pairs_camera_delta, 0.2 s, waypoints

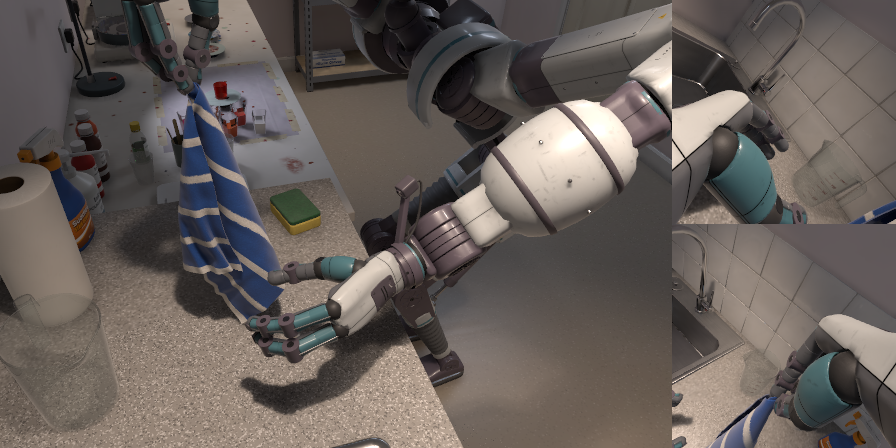R -176 -175 665, 4 85 53, -79 35 -50, 0, tips 20 51 152, 31 65 155, 6 59 151. L -83 101 738, -96 11 27, 15 -61 77, 70, tips 21 -13 153, 30 -103 155, 6 -104 154. Camera 832, 1 -78 -63

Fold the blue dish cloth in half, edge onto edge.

R: position x=+0 y=+0 z=+0 thumb thumb_x=+6 thumb_y=+30 thumb_z=-14 index index_x=-3 index_y=-23 index_z=-11 middle middle_x=+0 middle_y=-4 middle_z=-2 | L: position x=+0 y=+0 z=+0 grip=+1 thumb thumb_x=+0 thumb_y=+0 thumb_z=+0 index index_x=+0 index_y=+0 index_z=+0 middle middle_x=+0 middle_y=+0 middle_z=+0
